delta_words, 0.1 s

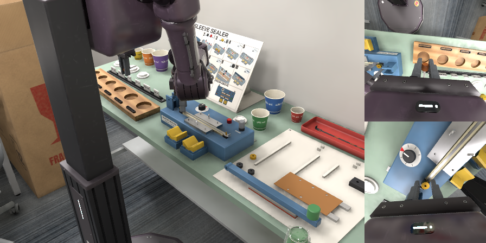R -35 694 1248, 1 100 0, -13 0 -99, 29. L -257 584 1349, 0 100 -1, -64 0 77, 17. Base. Camera 779, -3 52 85, 100 6 0

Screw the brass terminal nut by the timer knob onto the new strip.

R right 1 down 2 tipaway 0 L right 0 close 17 B500500500
